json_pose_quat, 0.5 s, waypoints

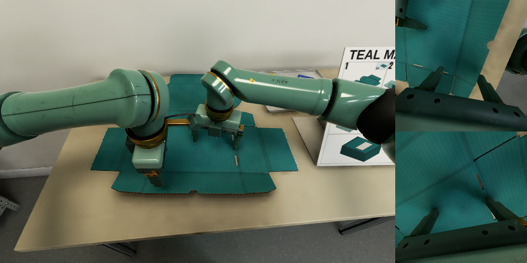R 532 -52 15, 1 0 -100, -25 -97 0, 110. L 418 87 78, 7 1 -100, -100 -1 -7, 80. Base. Head 0 50. Camera 202 0 453, 64 0 -77, 0 -100 0
{"right": {"position": [0.532, -0.052, 0.015], "rotation": [0.001, 0.992, -0.127, 0.004], "gripper": 0.110}, "left": {"position": [0.418, 0.087, 0.078], "rotation": [0.025, -0.711, 0.703, -0.022], "gripper": 0.080}, "base": [0.000, 0.000, 0.000], "head": [0.001, 0.873]}

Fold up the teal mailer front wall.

{"right": {"position": [0.530, -0.052, 0.000], "rotation": [0.000, 0.992, -0.123, 0.001]}, "left": {"position": [0.400, 0.087, 0.049], "rotation": [0.023, -0.711, 0.702, -0.021]}}
